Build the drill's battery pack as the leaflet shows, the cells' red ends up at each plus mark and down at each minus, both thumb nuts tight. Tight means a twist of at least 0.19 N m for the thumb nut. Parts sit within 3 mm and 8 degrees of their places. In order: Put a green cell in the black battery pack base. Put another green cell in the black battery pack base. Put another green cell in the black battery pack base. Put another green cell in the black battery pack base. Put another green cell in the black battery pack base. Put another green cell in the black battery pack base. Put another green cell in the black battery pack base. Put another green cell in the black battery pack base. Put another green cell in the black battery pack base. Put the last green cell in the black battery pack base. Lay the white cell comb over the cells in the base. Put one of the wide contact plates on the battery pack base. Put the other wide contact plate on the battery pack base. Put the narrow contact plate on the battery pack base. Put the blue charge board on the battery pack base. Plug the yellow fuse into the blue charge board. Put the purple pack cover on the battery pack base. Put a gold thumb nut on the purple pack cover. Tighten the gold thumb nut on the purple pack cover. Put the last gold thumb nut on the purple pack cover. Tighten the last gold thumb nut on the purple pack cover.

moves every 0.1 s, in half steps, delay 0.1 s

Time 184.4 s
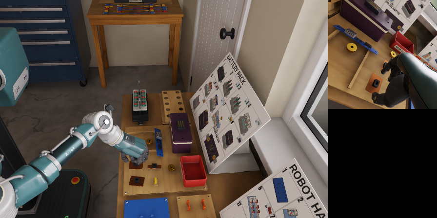C541 R476684389499600501600501504025t515519624i515575625m506543575r490540566l478539559e407631316

R498508501t500507500i500495500
Rt500502500i500496500
R499502503i500498500
Rt501504499i501494499m500500499r500500499
Rt500502500i500498500r500499500
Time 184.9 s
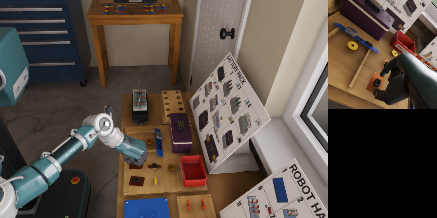C541 R476685389499600501600501504018t515524624i515569625m506543574r490540566l478539559e407631317

Rt500503499i500496499r500500499
Rt500506499i500494499m500500498r500500498l501500499
Rt500500501i500501500m500500501r500501500l501500500
Rt500499501r500500501
Rl500500501
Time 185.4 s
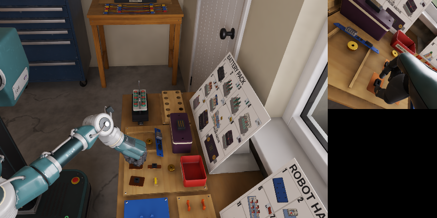C541 R476685389499600501600501504013t515527625i516566625m506543574r490540565l479539559e407631317

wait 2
R498500501
R498502501
R498506501
R498508501
R498506501
